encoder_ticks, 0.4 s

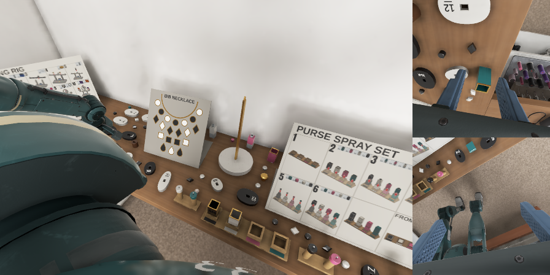R joints -21 137 35 116 -49 77 -137, 373 -242 413, 0 0 -100, 0 -100 0, 110. L joints 53 100 -95 84 73 -50 -81, 215 719 106, -8 38 -92, -98 -20 0, 46. Torso joints 451. Base. Head 42 42. Camera 91 56 626, 55 50 -67, 67 -74 0
1809,3601,2441,3365,1493,2919,494,110,2653,3188,970,3005,2881,1474,1132,46,451,0,0,2048,2526,2526

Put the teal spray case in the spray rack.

1810,3601,2440,3365,1493,2919,494,110,2611,3125,936,2801,2916,1576,1035,46,451,0,0,2048,2525,2526
